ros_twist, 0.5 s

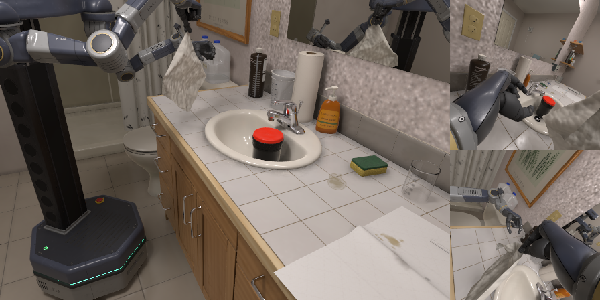R 441 255 1155, 0 26 -97, 0 97 26, 0, tips 7 46 124, 19 41 122, 6 46 64, -10 42 58, -22 41 52. L 446 442 1019, 52 -77 -37, -85 -41 -34, 20, tips 15 -22 124, 16 -71 126, 6 -44 74, -10 -40 66, -22 -39 60. Camera 967 -859 1324, -27 83 -49, 94 33 3

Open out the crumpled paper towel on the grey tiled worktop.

right_twist: {linear: {x: 0.092, y: -0.018, z: 0.006}, angular: {x: 0.00, y: 0.00, z: -0.45}}
right_gripper: {position: 0.000}
right_thumb: {thumb_x: 0.000, thumb_y: 0.000, thumb_z: 0.000}
right_index: {index_x: 0.000, index_y: 0.000, index_z: 0.000}
right_middle: {middle_x: 0.000, middle_y: 0.000, middle_z: 0.000}
right_ring: {ring_x: 0.000, ring_y: 0.000, ring_z: 0.000}
right_little: {little_x: 0.000, little_y: 0.000, little_z: 0.000}
left_twist: {linear: {x: 0.061, y: -0.090, z: -0.013}, angular: {x: -0.35, y: 0.03, z: 0.58}}
left_gripper: {position: 0.020}
left_thumb: {thumb_x: 0.000, thumb_y: 0.000, thumb_z: 0.000}
left_index: {index_x: 0.000, index_y: 0.000, index_z: 0.000}
left_middle: {middle_x: 0.000, middle_y: 0.000, middle_z: 0.000}
left_ring: {ring_x: 0.000, ring_y: 0.000, ring_z: 0.000}
left_little: {little_x: 0.000, little_y: 0.000, little_z: 0.000}
